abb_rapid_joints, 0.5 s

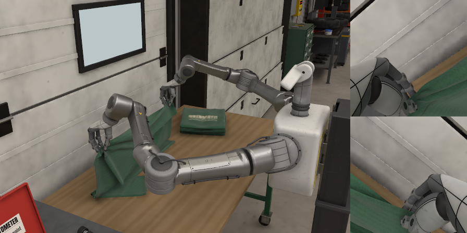R joints 81 58 -53 71 -110 75 -152, 773 -254 1039, 0 0 -100, 100 3 0, 3, tips 17 43 133, 25 62 135, 7 62 136, -11 56 131. L joints 69 61 -45 96 62 -83 47, 755 322 1037, 0 0 -100, -100 -4 0, 4, tips 17 -40 134, 25 -61 136, 7 -61 135, -11 -57 133. Torso joints 620. Base. Camera -131 1348 1697, 44 -82 -37, -88 -47 -1
T_ROB_R: MoveAbsJ [80.6,57.6,-53.0,71.4,-109.6,75.2,-151.6], vmax, fine, tool0;
T_ROB_R: g_MoveTo 2.8;
T_ROB_R: Set_thumb [17.4,42.8,133.3];
T_ROB_R: Set_index [24.9,61.5,134.9];
T_ROB_R: Set_middle [7.0,62.2,135.8];
T_ROB_R: Set_ring [-11.0,56.1,131.5];
T_ROB_L: MoveAbsJ [68.5,61.0,-44.6,95.9,61.6,-83.2,46.8], vmax, fine, tool0;
T_ROB_L: g_MoveTo 4.4;
T_ROB_L: Set_thumb [16.9,-40.5,134.2];
T_ROB_L: Set_index [25.1,-60.8,135.9];
T_ROB_L: Set_middle [6.7,-61.3,135.5];
T_ROB_L: Set_ring [-11.0,-57.2,132.6];
Set_torso [619.9];
Set_base [0.0,0.0,0.0];

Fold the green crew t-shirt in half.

T_ROB_R: MoveAbsJ [81.1,57.1,-53.0,70.0,-109.5,75.3,-152.4], vmax, fine, tool0;
T_ROB_R: g_MoveTo 0.0;
T_ROB_R: Set_thumb [18.3,55.8,128.4];
T_ROB_R: Set_index [23.5,53.8,132.0];
T_ROB_R: Set_middle [6.6,57.0,133.5];
T_ROB_R: Set_ring [-11.1,56.2,131.4];
T_ROB_L: MoveAbsJ [69.7,60.5,-44.7,94.3,62.0,-83.5,45.8], vmax, fine, tool0;
T_ROB_L: g_MoveTo 0.0;
T_ROB_L: Set_thumb [18.9,-56.9,128.3];
T_ROB_L: Set_index [23.3,-50.0,131.9];
T_ROB_L: Set_middle [6.4,-56.5,133.3];
T_ROB_L: Set_ring [-10.9,-54.8,131.7];
